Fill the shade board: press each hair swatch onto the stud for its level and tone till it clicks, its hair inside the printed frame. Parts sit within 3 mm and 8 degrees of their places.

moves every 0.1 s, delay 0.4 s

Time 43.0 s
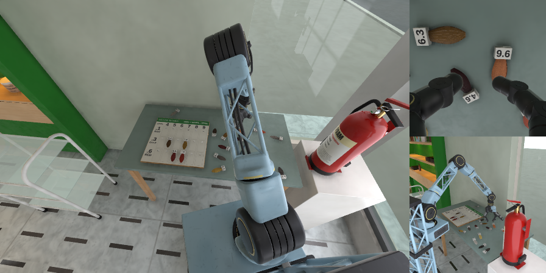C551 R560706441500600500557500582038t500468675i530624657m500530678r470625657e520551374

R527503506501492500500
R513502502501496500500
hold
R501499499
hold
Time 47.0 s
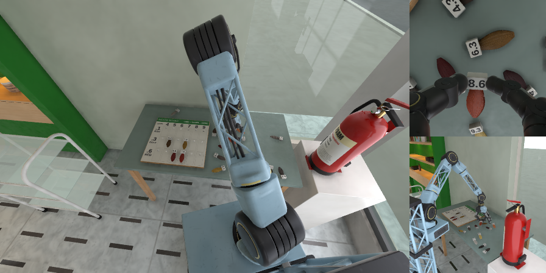C551 R536706422500600500582500557022t500475675i530597676m500520678r470595676e502544362

R439503472500521500500e457504464
R442506473500520500500e459508465
R446509475500519501500e463510469
R459510481500515501500e473509478
R474508487500509500500
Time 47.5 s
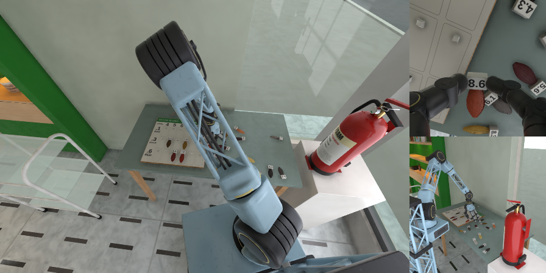C551 R504706408500600501598499521022t500475675i530597676m500520678r470595676e479543345

R488505494500504500500
R496503498
R500502500
hold
hold
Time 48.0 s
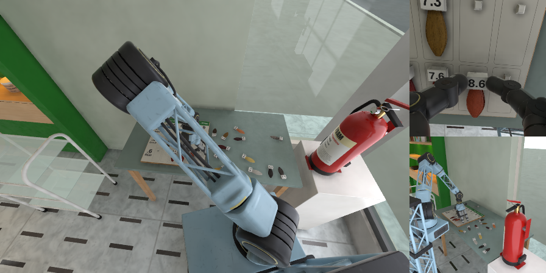C551 R481710396501600500600499491022t500475675i530597676m500520678r470595676e462548330

hold
R501502500
R501504500
R501506500
R501506500
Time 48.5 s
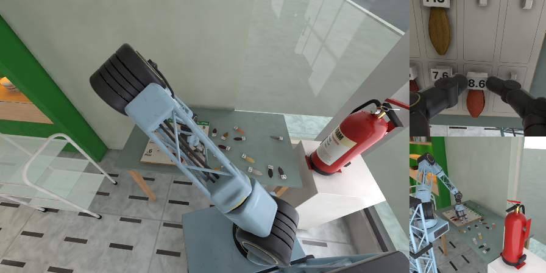C551 R479711396500600501599500490022t500475675i530597676m500520678r470595676e461548330

R501507500
R500507500
R500506500
R500505500
hold
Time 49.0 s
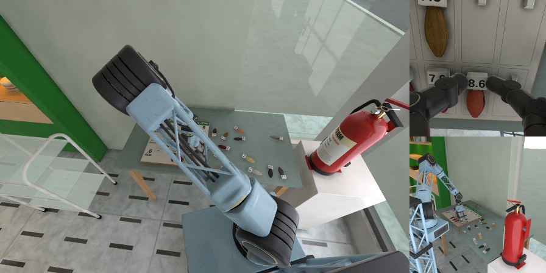C551 R480714396501600500600500490022t500475675i530597676m500520678r470595676e461549332

R500503500
hold
hold
R500501500t500507498i500499500m500489497
R500500500t500499500i500499500m500499500
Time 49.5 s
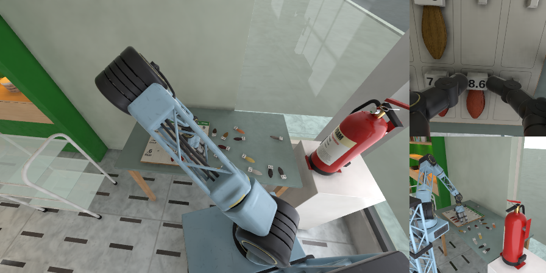C551 R480716396500600501599500490022t500475675i530597676m500521678r470595676e461551334

Ri500501500m500501500
Rt500499500i500501500
Rt500499500
Rt500499500m500501500
R500500500t500498500m500502500
R500497500t500497500
R501493500
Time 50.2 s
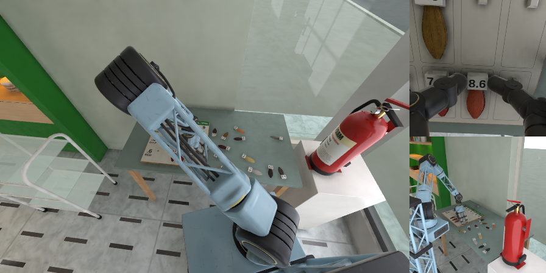C551 R480716396500600500600500490026t500474675i530597676m500523678r470595676e461551333

R503488500t500499500i500508496m500502500r500508496
R508483499t500499500i500516491m500503500r500517491
R520481497499501500500t500497500i500516490m500505500r500522486
R535482494i500512492r500518487
R549488491500501500500i500510492r500512491e526482509
R556493489500501500500i500510492r500508494e530484515
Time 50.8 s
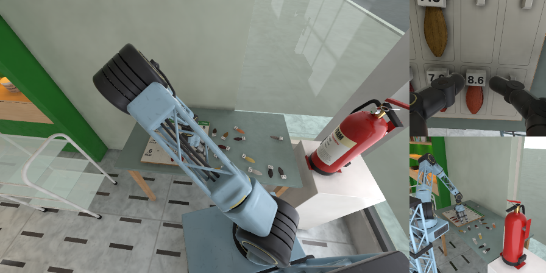C551 R480712396500600501600500490031t500471675i530601674m500525678r470600674e461549332

R560498489500502500500i500505496e534487520
R561500489i500505496e536490523
R563501489i500504496r500501499e537492524
R562500489499502500500r500502498
R561500487i500503497
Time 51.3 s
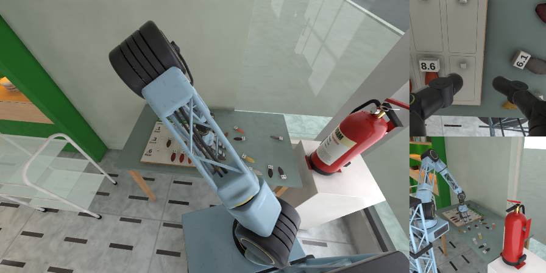C551 R502705392500600500599500488038t500468676i530619662m500530678r470624658e473540335

R560499487i500505496
R561499487500501499500r500503497
R562501488500502499500i500502498e541499519
R562501488e540501519
R560500489500502499500e540502517
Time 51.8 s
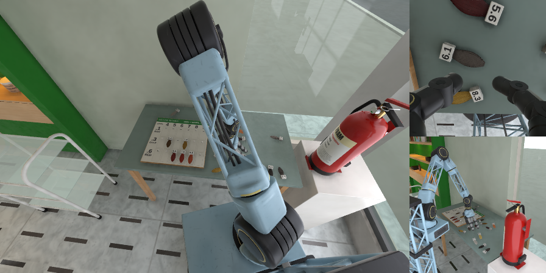C551 R535706385499600500599501486038t500468675i530621660m500530678r470622659e494534347

R560501489e541503516
R561503488500501500500e543506516
R561504488500501500500
R559504488
R552504489500502499500
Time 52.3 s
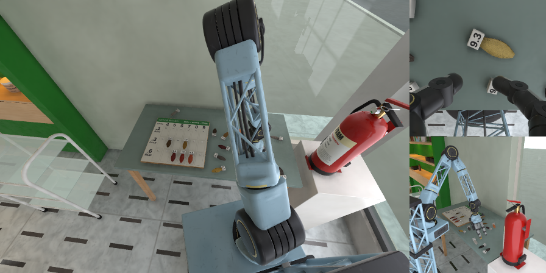C551 R566706380500600500599500483038t500468675i530625657m500530678r470622659e517533357

R542504491
R527502495
R513501498
R504500499
R501500500
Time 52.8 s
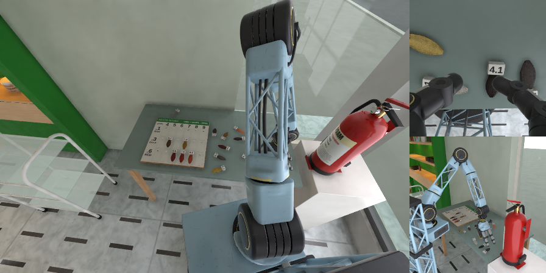C551 R596708374500600500598500481039t500468675i530625657m500530678r470622659e540537364

hold
hold
R500504500
R500509499
R500515499e507511510
R500518500
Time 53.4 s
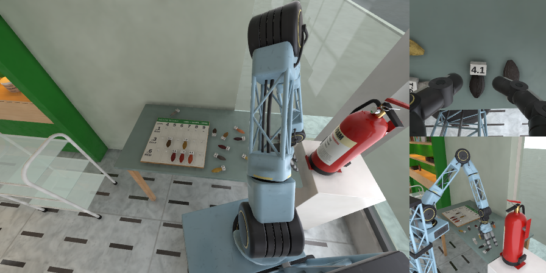C551 R602708373500600500598500481039t500468675i530625657m500530678r470622659e545538366

R500518500
R501516500t500501500m500498500r500502498
R500511500t500504500m500495500
R500507500m500495500
R500503499t500504500m500495500r500503497
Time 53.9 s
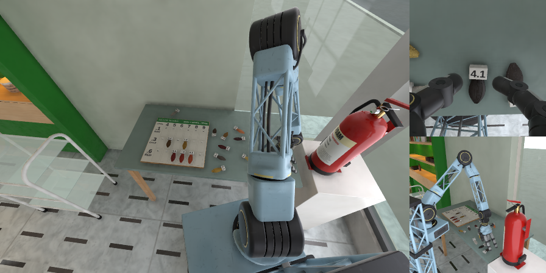C551 R602714373500600500598500481039t500468675i530625657m500530678r470622659e548542369

Rt500504500m500495500
Rt500504500m500495500
Rt500504501m500495500
Rt500502500m500496499
Rt500507497i500495504m500488495r500501499
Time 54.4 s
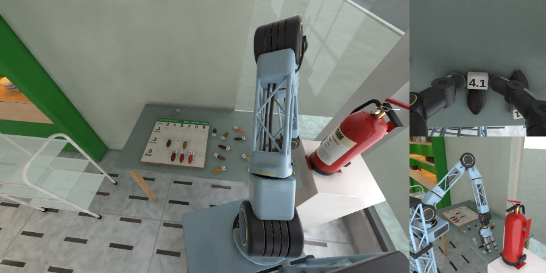C551 R602720373500600500598500481030t500472675i530625657m500525678r470621660e552546372

Rt500512495i500493506m500480491r500497503
R500496500t500513495i500492506m500479491r500494505
R499491500t500514495i500492506m500479492r500493506
R497483501i500492506r500493505
R493477503i500492505r500494504
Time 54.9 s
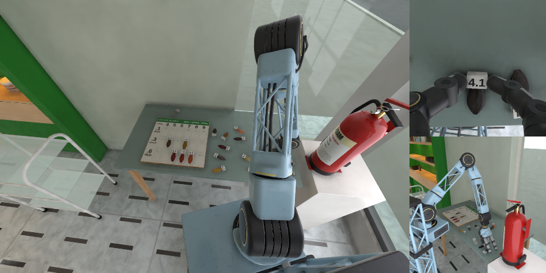C551 R602719373500600500598500481024t500474676i530623658m500521678r470620661e552546372

R481475509i500492505r500494504
R467478515i500492505r500494504
R454486521499499500500i500492505r500494503e450492489
R446493525i500492505r500497502e447498492
R442498526i500493504r500497501e449501492
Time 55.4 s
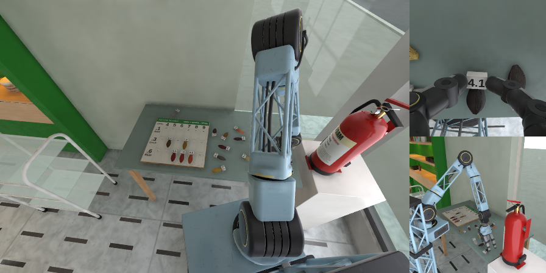C551 R600713373500600500598500481022t500475675i530611668m500520677r470611668e548541368

R441500525500499500500r500496502e452502491
R441501526e453504490
R441500527r500496502e454506489
R442501527500499501500e456508489
R444501527e458509489
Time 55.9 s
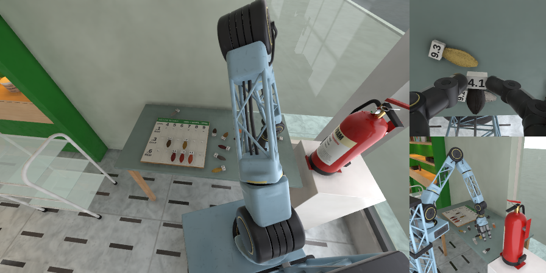C551 R577706384500600500598500482022t500475675i530599675m500520677r470604673e524537362

R444501528e459510488
R442499529501499500500t500514495r500498501e460510486
R441498528e461511485
R441497527e464512485
R442498527500499501500e467514487
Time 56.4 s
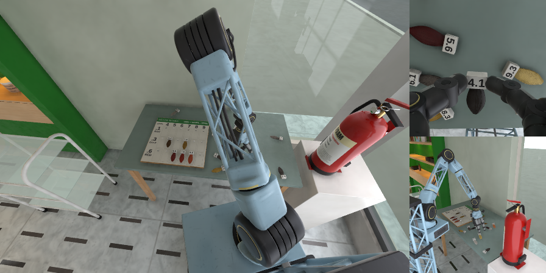C551 R547707398500600500599500483022t500475675i530597676m500520677r470598675e499540357

R443500527e469516489
R443501527e471518490
R442501527501499500500e473519491
R442500526e474520492
R442499527501499501500e476521494
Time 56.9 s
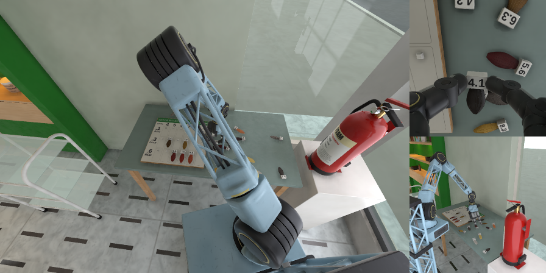C551 R516706412501600500599499484022t500475675i530597676m500520677r470597676e478547349

R442499527500499501500
R442500527
R443501528501499501500
R443502528
R443502528501499501500e485531504
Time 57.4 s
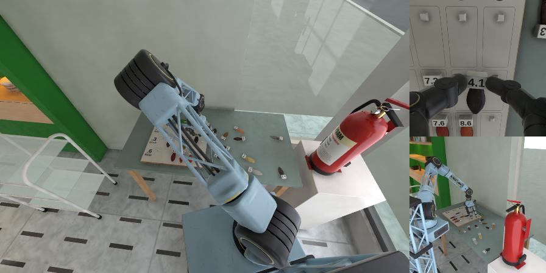C551 R485706426501600500599499485022t500475675i530597676m500520677r470596676e463558344

R443503527
R444505526501499501500
R449507524501499501500
R462509518
R475509512m500480493
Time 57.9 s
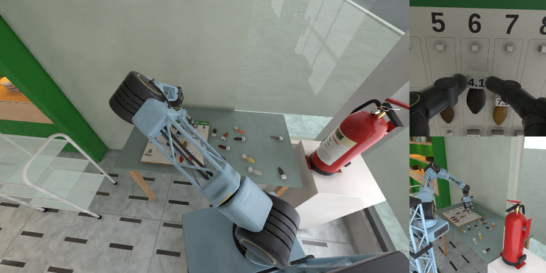C551 R455706440501600500599499487022t500475675i530597676m500520677r470596676e453573344

R489506506
R496503503
hold
R500501500
hold
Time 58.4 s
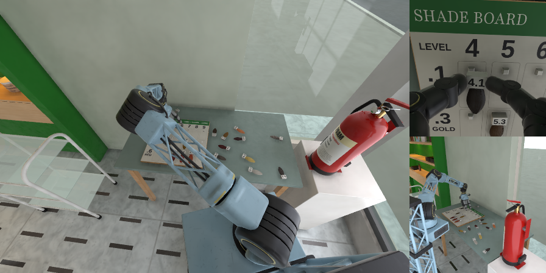C551 R432710451501600500599499488022t500475675i530597676m500520677r470596676e450588349

hold
R501502499500499500500
R501504499
R501506499
R500507499
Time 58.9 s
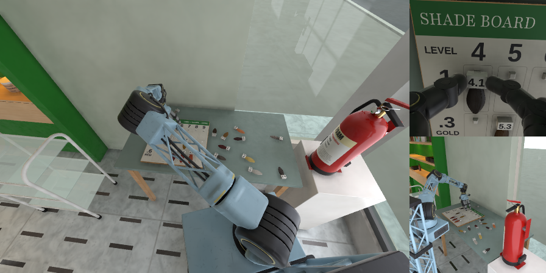C551 R431711452500600500599500488022t500475675i530597676m500520678r470596676e450589350

R500508499
R500507499
R501506500
R501505500
R501504500
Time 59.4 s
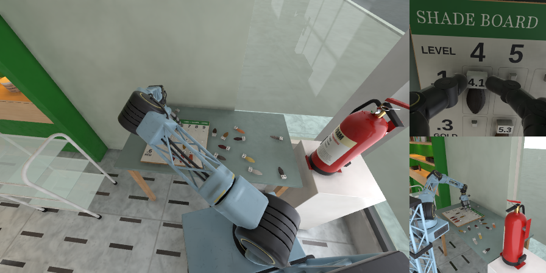C551 R431713451500600500599500489022t500475675i530597676m500520678r470596676e450590350

hold
hold
R501501499t500507498m500490497
R501500499t500499500m500499500
Rm500501500
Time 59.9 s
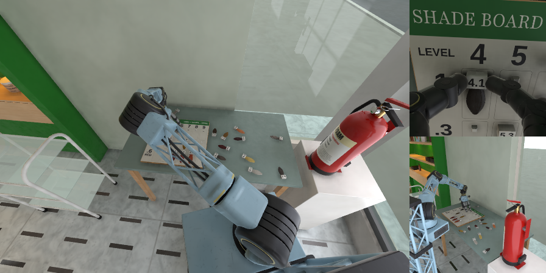C551 R431715451500600501599500489022t500475675i530597676m500520678r470596676e450592351

hold
R500500500t500500499m500501500
Rt500499500m500501500
Rt500498500m500502500
R500497500t500498500
R501493500t500498500e498498498
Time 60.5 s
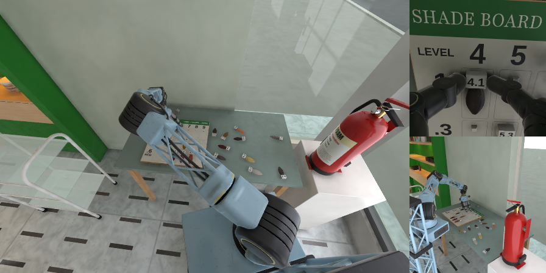C551 R431715451500600500599500489026t500473675i530597676m500522678r470596676e450591350

R503487500500499500500t500499500i500505497m500502500r500505497
R508483500500498500500t500499500i500516491m500504500r500516491
R521481500500495500500t500497501i500520487m500506500r500517490
R536483500499492500500t500498501i500518487r500516489
R550488500499488500500r500512491
R560494500500486500500i500508494m500501500r500510492e519475508
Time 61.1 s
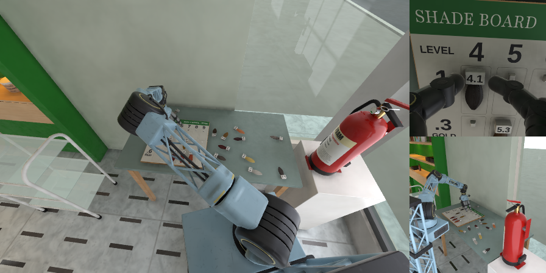C551 R432712451500600501599500490031t500470675i530600674m500524678r470599675e450591350

R563498500500486500500i500505496r500507494
R562500500500486500500
R563500501500485499500i500501499
R565500501500485499500e528484516
R564500500499485499500e529486516
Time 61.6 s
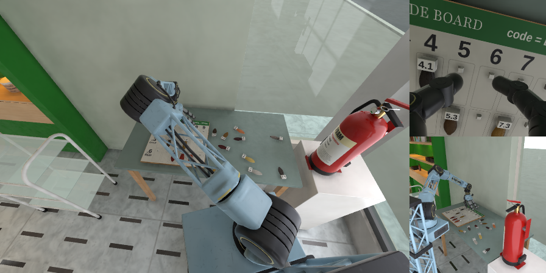C551 R455706451500600501600500509038t500468676i530623659m500530678r470622660e457578351

R564500500499486500500e531486517
R564499501500486500500
R564498502500485500500
R564498502500485499500
R564499502500486499500
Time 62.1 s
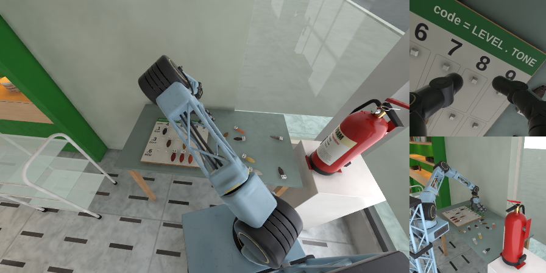C551 R488706451500600500593500536038t500468676i530624657m500530678r470624657e471567359

R563500501500486500500e538494516
R562500501500486500500
R562502501500485500500
R562504501500486499500
R555505501500488500500
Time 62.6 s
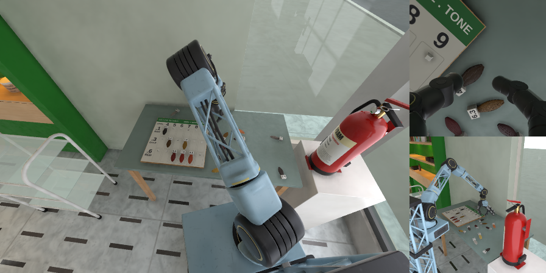C551 R521706452500600501581500559038t500468676i530624657m500530678r470624657e491561369

R544504501500490500500
R528502500500494500500
R514502500500497499500
R504501500
hold
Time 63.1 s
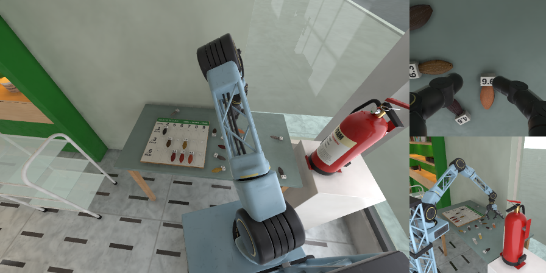C551 R552707453499600500563500577038t500468676i530624657m500530678r470624657e512559376

hold
R501504500
R501509500e499507504
R502516499e500510506
R501519499e501512507
R501519499e502512508
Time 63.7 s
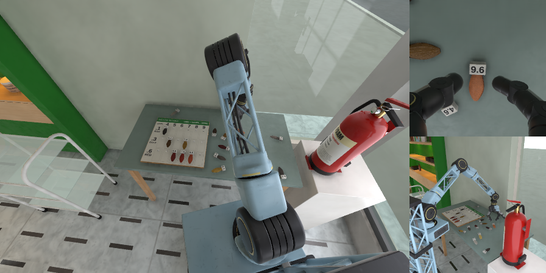C551 R557708453500600500560500580038t500468676i530624657m500530678r470624657e518559378

R500517500t500503500m500498500e502510506
R500511501t500506500m500495500e502508505
R500508500m500495500
Rt500506500m500495500
Rt500506500m500495500
